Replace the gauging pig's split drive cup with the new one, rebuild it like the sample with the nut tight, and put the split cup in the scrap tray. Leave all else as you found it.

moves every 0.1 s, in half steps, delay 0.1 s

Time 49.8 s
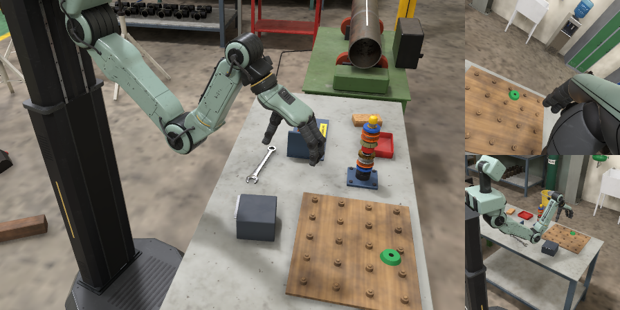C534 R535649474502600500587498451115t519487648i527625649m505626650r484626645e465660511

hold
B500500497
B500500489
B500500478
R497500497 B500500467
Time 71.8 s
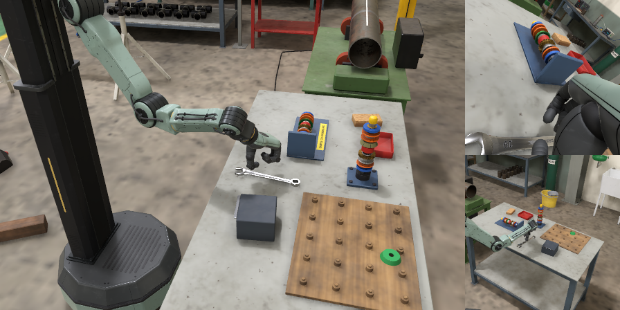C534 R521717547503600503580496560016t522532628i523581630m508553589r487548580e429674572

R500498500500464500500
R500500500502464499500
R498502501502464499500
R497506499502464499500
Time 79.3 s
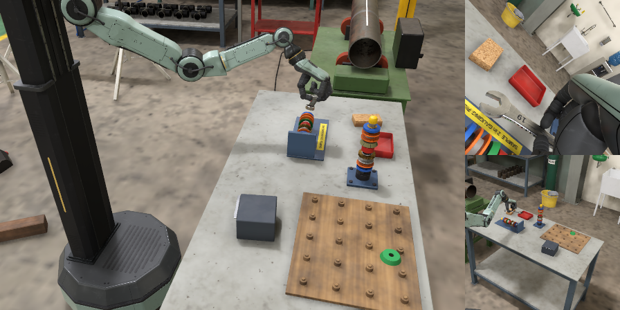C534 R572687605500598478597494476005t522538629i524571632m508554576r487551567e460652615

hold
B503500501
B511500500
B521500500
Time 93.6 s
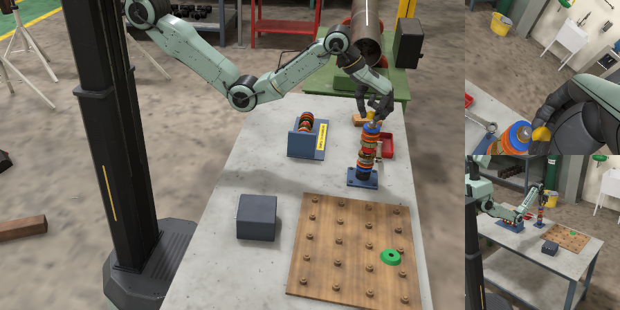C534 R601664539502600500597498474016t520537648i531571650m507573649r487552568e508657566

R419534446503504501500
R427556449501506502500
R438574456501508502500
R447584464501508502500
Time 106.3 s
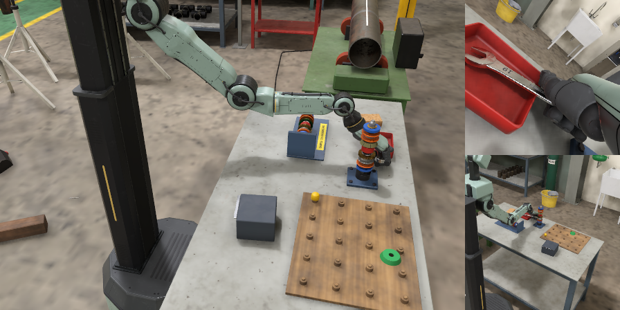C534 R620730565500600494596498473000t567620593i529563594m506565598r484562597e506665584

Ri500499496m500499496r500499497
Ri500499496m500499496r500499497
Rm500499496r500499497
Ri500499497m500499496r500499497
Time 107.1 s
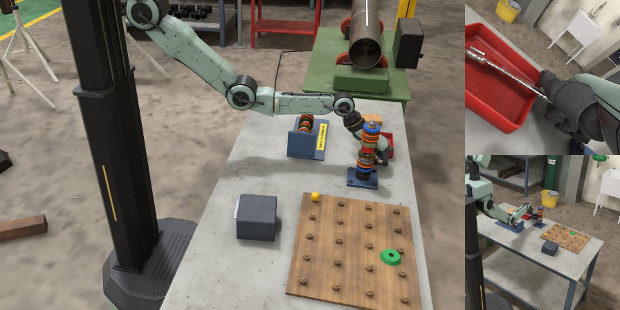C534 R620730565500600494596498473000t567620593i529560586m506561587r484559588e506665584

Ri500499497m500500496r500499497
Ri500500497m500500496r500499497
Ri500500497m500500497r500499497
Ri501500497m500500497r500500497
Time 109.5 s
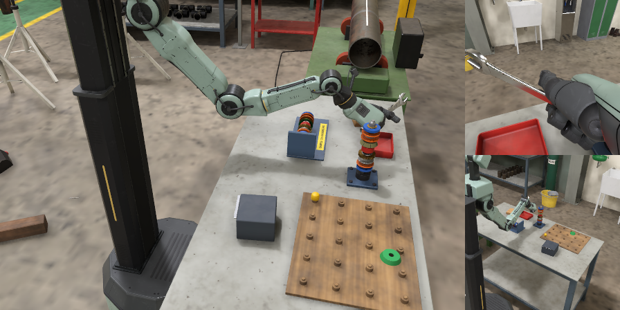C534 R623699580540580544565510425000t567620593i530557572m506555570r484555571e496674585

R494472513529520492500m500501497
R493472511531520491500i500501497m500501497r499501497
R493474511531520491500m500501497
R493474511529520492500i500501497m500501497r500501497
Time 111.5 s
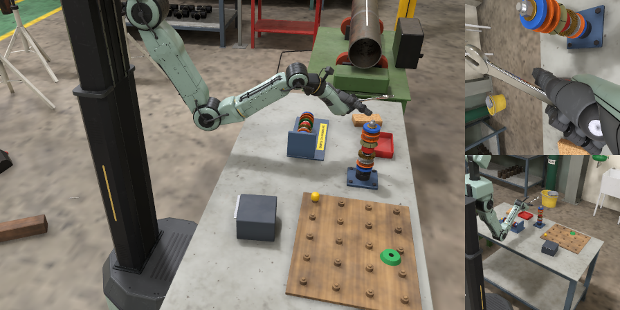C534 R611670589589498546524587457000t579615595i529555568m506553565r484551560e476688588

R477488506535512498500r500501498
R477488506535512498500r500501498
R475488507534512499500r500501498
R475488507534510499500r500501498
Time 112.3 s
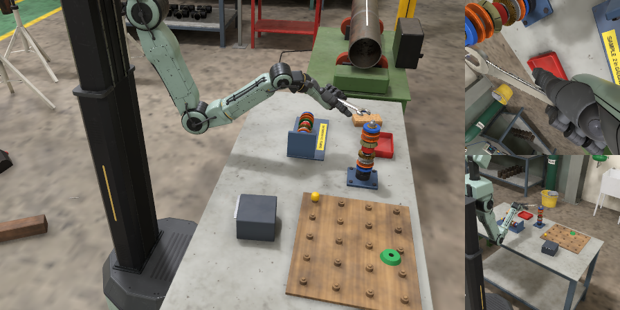C534 R601664590595478523522598502000t579615595i529555568m506553565r484550558e465692590

R502498499500500500500
Rr500502498
R499500498t500499500
R499500492499496503500
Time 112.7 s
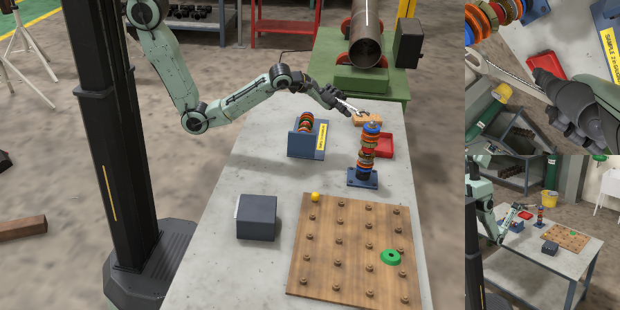C534 R601664589595478522522598503000t579615595i529555568m506553565r484550558e464692590

R503502484499494504500r500501498
R505504479501494504500
R504504482501494504500
R502500489
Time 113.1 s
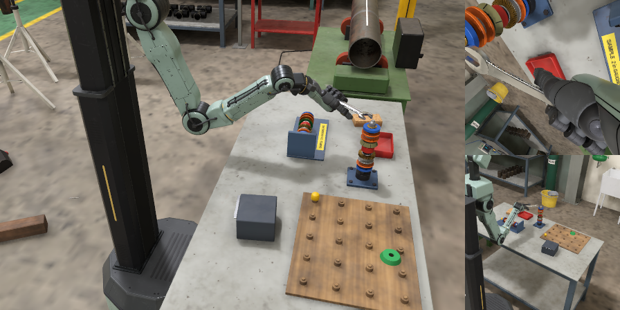C534 R602665586594480526520598505000t578615595i529555568m506553565r484550557e466692588

hold
hold
R500500500
R499500498
R503502490499502503500
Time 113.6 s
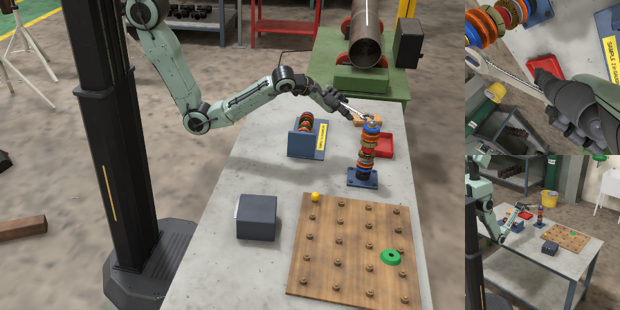C534 R602665585594481527519598505000t578615595i529555568m506553565r484550557e467691587

R505504483499502504500
R506502481
R505502479
R504500482498500501500
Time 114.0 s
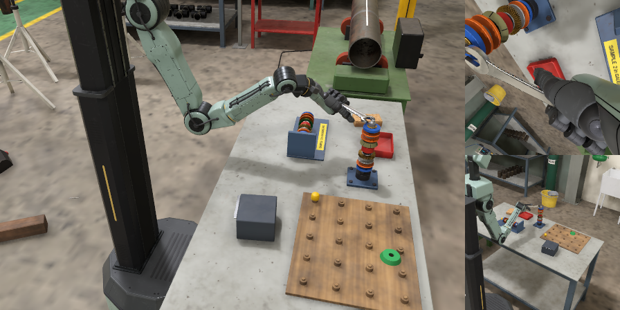C534 R603666582595482526517598505000t578615595i529555568m506553565r484550557e469691586

R505500483
R504500482
R505500483
R503500490
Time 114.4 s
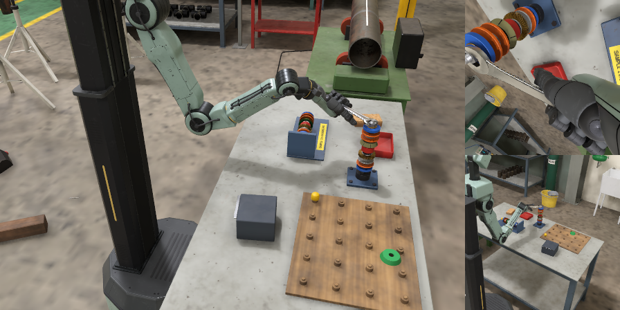C534 R604666578595482526517598504000t578615595i529555568m506553565r484550557e469690584

hold
hold
hold
hold
R492500494498492501500
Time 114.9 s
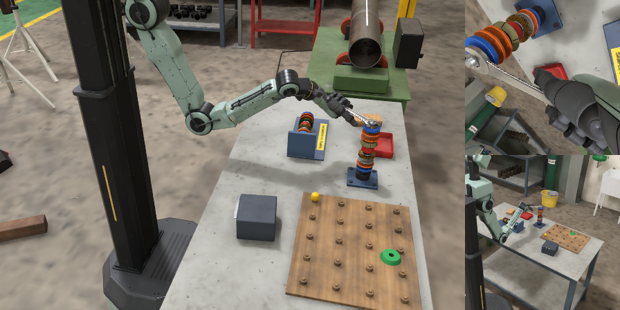C534 R604666577595482526517598504000t578615595i529555568m506553565r484550557e470690584

R484500491498484501500
R481500490500482500500
R479500488500482500500
R474500486498480501500
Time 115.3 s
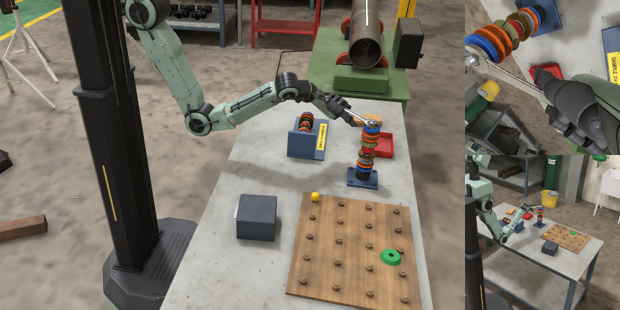C534 R602667577592482534517598506000t578615594i529555568m506553565r484550557e469690582

R471498485498476501500
R470498481500474500500
R467500480498470501500
R467500478498468501500
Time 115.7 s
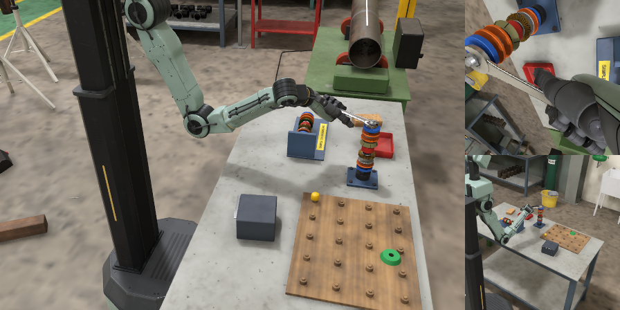C534 R595667575584482551516598509000t578615594i529555568m506553565r484550557e469689577

R468500475499470503500
R472500474499470503500
R472500474498470501500
R475500473500470500500
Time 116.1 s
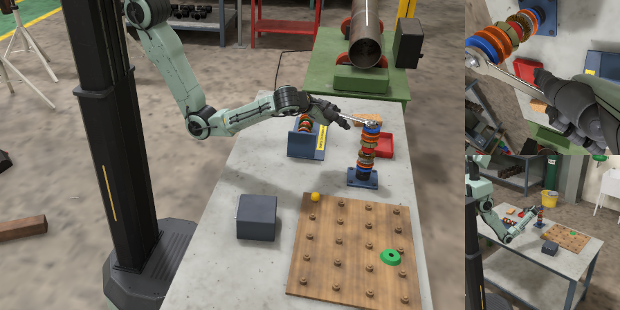C534 R589666572574483565513598511000t578615595i529555568m506553565r484550557e472687572

R477500472500470500500
R479500471498472501500
R482500472498472501500
R482500472500472500500
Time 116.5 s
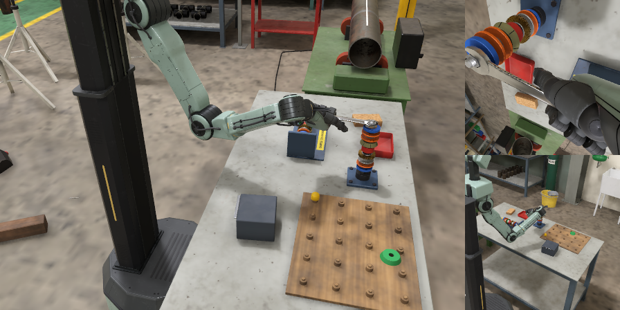C534 R583667567558483579511598514000t578615595i529555568m506553565r484550557e476683565

R484500474500474500500
R491500482498484501500
hold
hold
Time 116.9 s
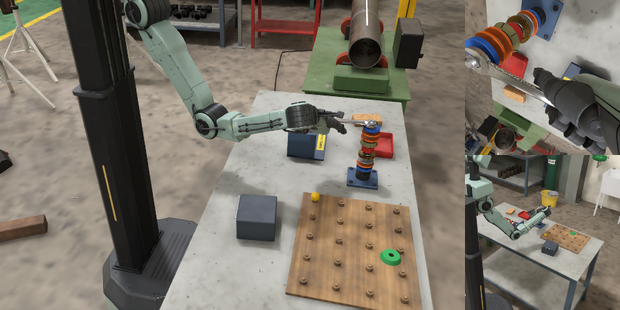C534 R579666564546483587509598515000t578615595i529555568m506553565r484550557e480678558

R502500499500498500500
hold
hold
R498500507500504500500
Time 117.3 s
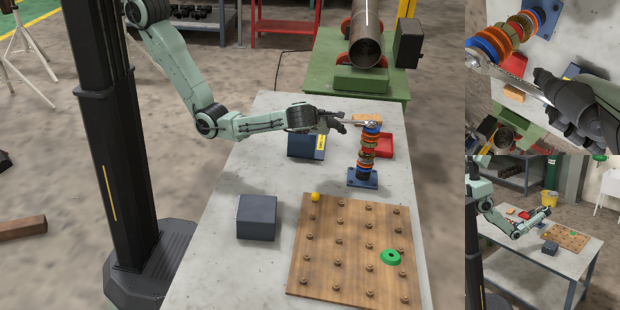C534 R579666564546482587509598515000t578615595i529555568m506553565r484550557e481677558

R494500513500506500500
R486498515
R476496517
R464492523497500499500
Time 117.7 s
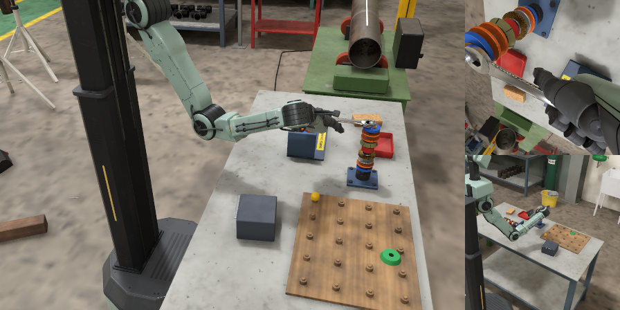C534 R577666566548482586509598515000t578615594i529555568m506553565r484550557e478680560

R461492533495500498500
R498504541484498491500
R543518544473496484500
R565524541468494482500
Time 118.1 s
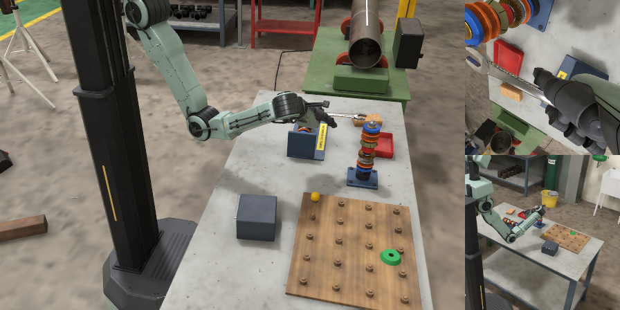C534 R574667574548488587514599506000t578615594i529555568m506553565r484550557e474684565

R566528536468496482500
R561528534467496484500
R554524532465494485500
R550524527465494485500
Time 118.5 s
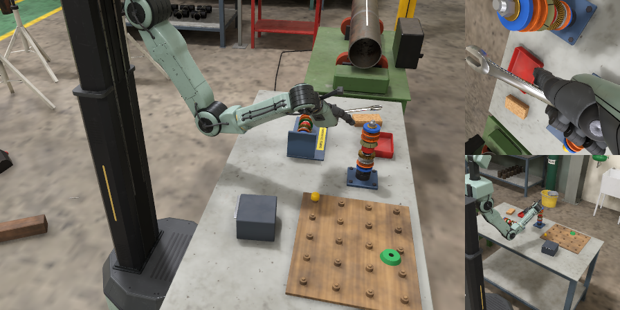C534 R588674582542503591527595484000t578615594i529555568m506553565r484550557e480682569

R548528523466494487500
R545528520466492489500
R542526517464490489500
R539526514464490489500
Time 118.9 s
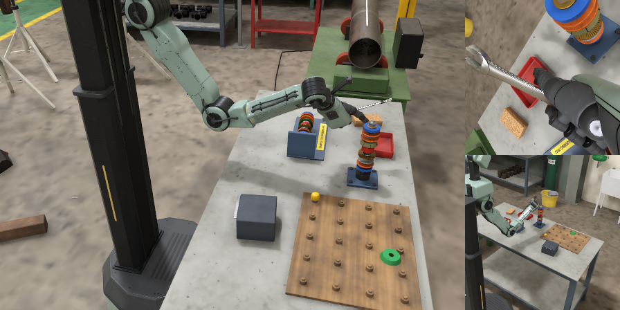C534 R598681588537522590538585464000t578615594i529555568m506553565r484550557e486679573

R534526511464488489500
R532526508464488489500
R531526504467486490500
R528528501468486492500
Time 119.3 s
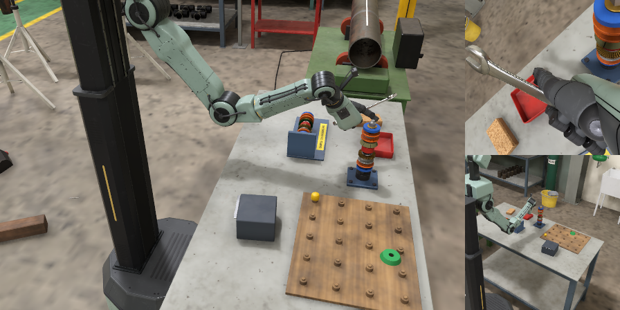C534 R605688590530542586549570448000t578615594i529555568m506553565r484550557e492676576

R525524498466486493500
R523522494466484493500
R523524492466484493500
R520524491466484495500
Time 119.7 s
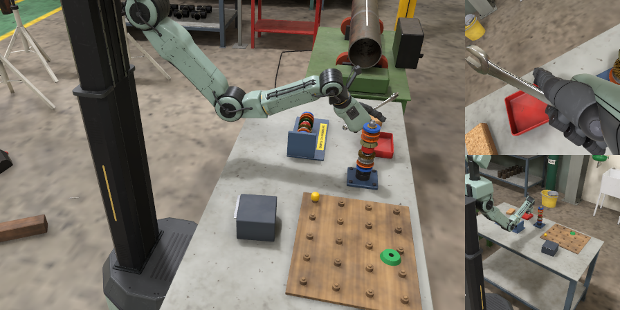C534 R610695589522561576560553440000t578615594i529555568m506553565r484550557e496673579

R519522489468484494500
R519520487468482494500
R517518483467482497500
R515518482467482497500
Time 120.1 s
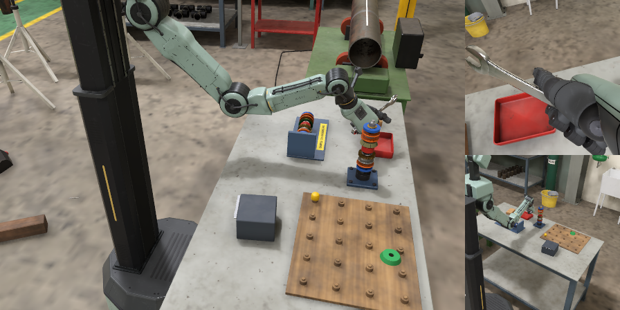C534 R614702585513579559571534438000t578615594i529555568m506553565r484550557e501669581

R514518480469480496500
R514514478469480496500
R513512476470482498500
R511514477470480498500
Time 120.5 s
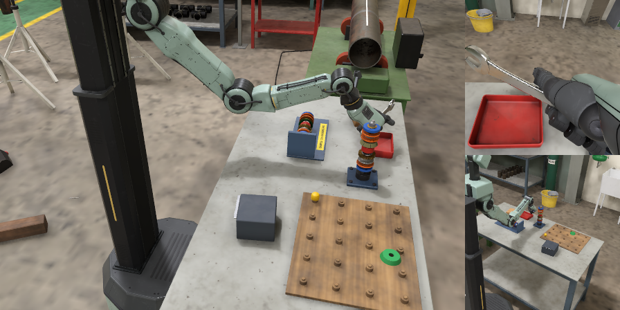C534 R616706580507590543580521443000t579615594i529555568m506553565r484550557e503667582

R512512474470480498500
R510510475468480501500
R511508477468480501500
R511508477470480500500
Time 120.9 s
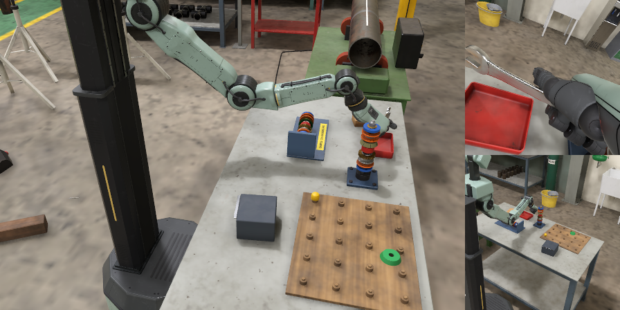C534 R618710574501598522588509453000t579615594i529555568m506553565r484550557e506665583

R510506475470478500500
R512508473470478500500
R510512475472480499500
R508524480477484500500
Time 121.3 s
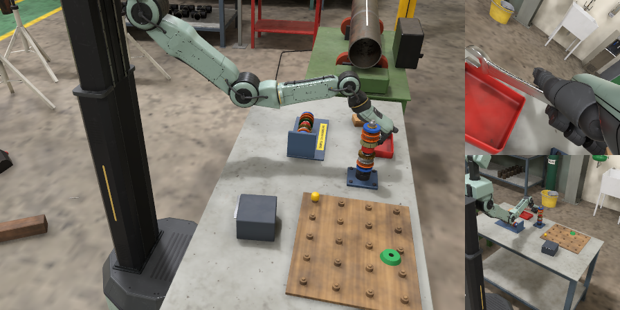C534 R621712567499600499595501468000t579615594i529555568m506553565r484550557e508662584

R504532488484488502500
R502520495
hold
R500498500
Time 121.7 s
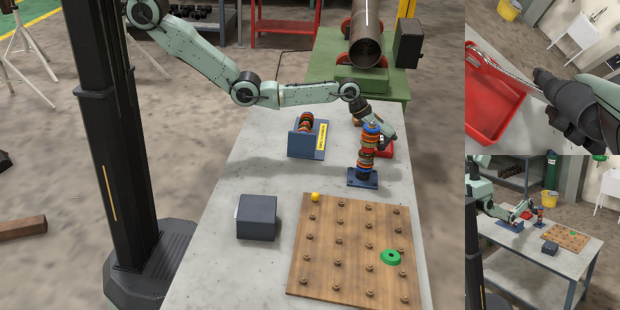C534 R622718564498599489597499475000t579615594i529555568m506553565r484550557e509662584

hold
R500502500
R500516500501500497500
R499532498
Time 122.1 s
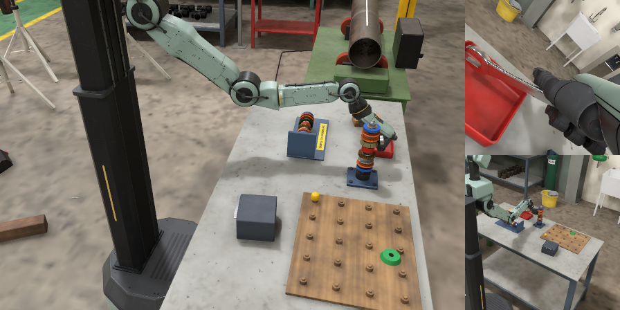C534 R622718564499599489597499475000t579615594i529555568m506553565r484550557e509662584

R499538498
R500530500500502500500i501501497m501501497r499501498
R494518502i500500506m500500508r500499509
R489506504i500501508m500503514r500502515
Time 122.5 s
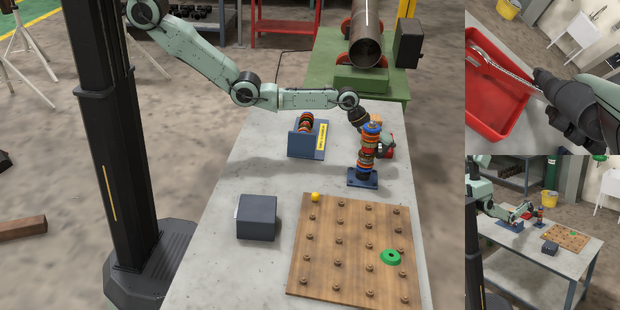C534 R622726564499599489596498474000t579615594i530555568m507553565r484549558e508662584

R484506503i499509525m500512529r500510532
R486504503i500516532m500518538r500515536
Ri500523535m500522538r500524540
R498498501i502537531m500520528r499538536
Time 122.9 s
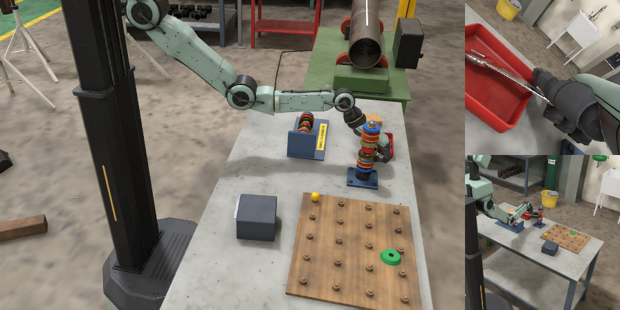C534 R619727564499599489597498474000t579614595i529565599m507565602r484560595e506665585

Ri501551522m500527523r498532524
Ri501538510m500523515r499519513
Ri500509503m500517509r499506504
Ri500487499m500508503r500501501
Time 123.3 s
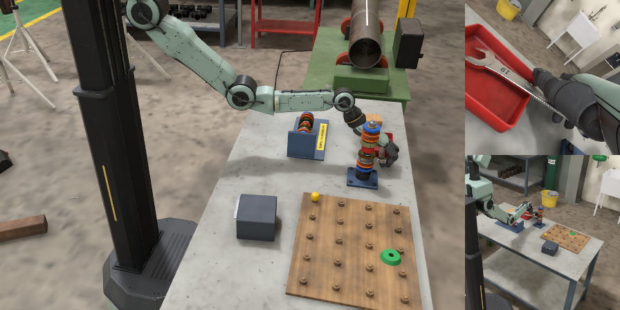C534 R619726564499599489597498474000t579614595i530616626m506596631r483594627e506665585

Ri500485499
Ri500490499
Ri500495500m500501500
R506498500i500497500
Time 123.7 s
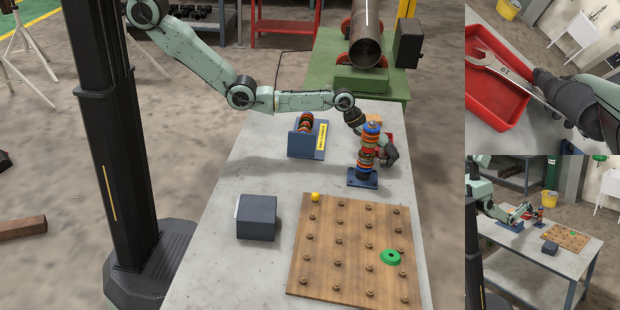C534 R619727564499599489596498474000t579614595i530598626m506601633r483595627e506665585

R518494498
R522478496
R519456500
R510446505
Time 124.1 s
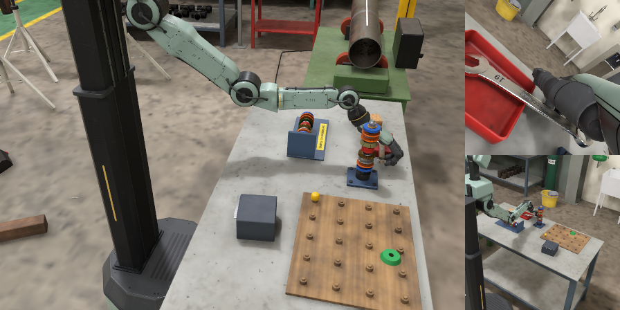C534 R623722564499599489596498474000t579614595i530597626m506601633r483595627e510661584

R505448507
R501466504
R501484502
R500498500
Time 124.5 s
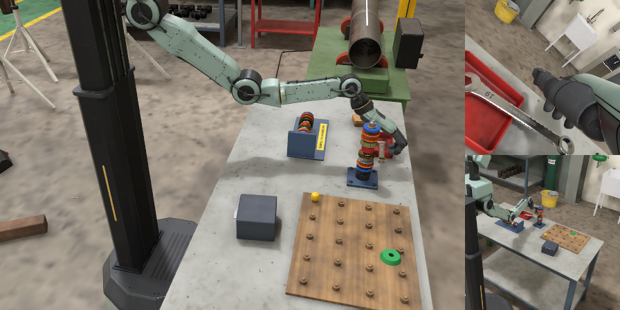C534 R623714565499599489597498474000t579614595i530597626m506601633r483595627e510660585

hold
hold
Rt503497502i500501503
Rt514474517i500506513m500503504r500494498
Rt507438540i500517522m500507508r501476489
